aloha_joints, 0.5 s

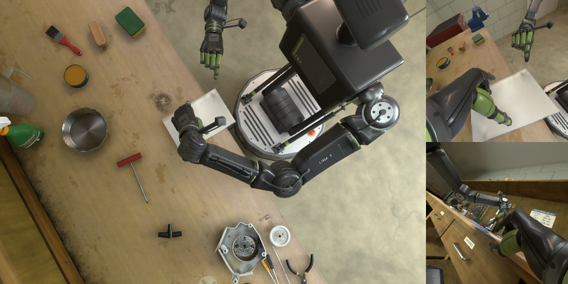R joints -47 74 7 130 -156 -34 -152, 324 -178 13, 50 73 -47, 28 38 88, 17, tips 15 25 125, 15 69 126, 7 44 75, -10 40 66, -21 39 60. L joints 75 6 -58 69 96 -87 -26, 464 -79 42, -27 0 -96, -1 100 1, 71, tips 15 12 123, 16 -104 124, 6 -44 75, -10 -40 66, -21 -39 60. Torso joints 346. Camera 534 141 1072, -7 -11 -99, -85 53 0
[1.306, 0.113, -1.019, 1.204, 1.667, -1.513, -0.453, 0.74, 0.015, 0.012, 0.123, 0.016, -0.104, 0.124, 0.006, -0.044, 0.075, -0.010, -0.040, 0.066, -0.021, -0.039, 0.060, -0.812, 1.286, 0.130, 2.273, -2.716, -0.587, -2.658, 0.17, 0.015, 0.025, 0.125, 0.015, 0.069, 0.126, 0.007, 0.044, 0.075, -0.010, 0.040, 0.066, -0.021, 0.039, 0.060, 0.346]

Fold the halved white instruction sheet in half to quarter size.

[1.288, 0.094, -1.026, 1.144, 1.670, -1.518, -0.506, 0.74, 0.015, 0.012, 0.123, 0.016, -0.106, 0.124, 0.006, -0.044, 0.075, -0.010, -0.041, 0.067, -0.021, -0.039, 0.060, -0.541, 1.268, -0.109, 2.260, -2.714, -0.516, -2.662, 0.17, 0.015, 0.025, 0.125, 0.015, 0.069, 0.126, 0.007, 0.044, 0.075, -0.010, 0.040, 0.066, -0.021, 0.039, 0.059, 0.346]
